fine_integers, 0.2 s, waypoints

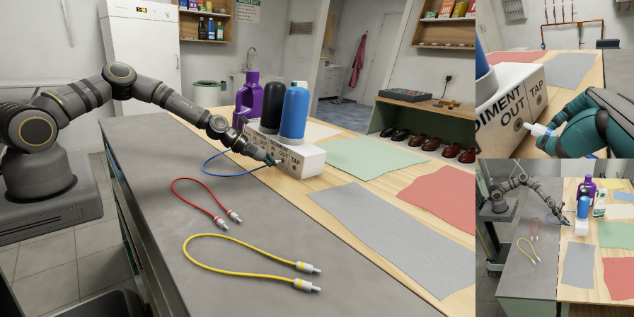R 679 -173 893, 76 -2 -64, -2 -100 0, 2, tips 15 29 104, 14 50 105, 6 38 52. Base. Camera 164 -713 1248, 52 74 -42, 83 -55 5
67858,-17296,89310,28360,-331,13192,246,1521,2893,10427,1354,5030,10524,566,3768,5249,0,0,0

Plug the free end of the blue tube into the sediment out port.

68538,-17195,89076,28361,-330,13189,0,1597,4104,10022,1517,3874,10080,564,3771,5244,3,15,0
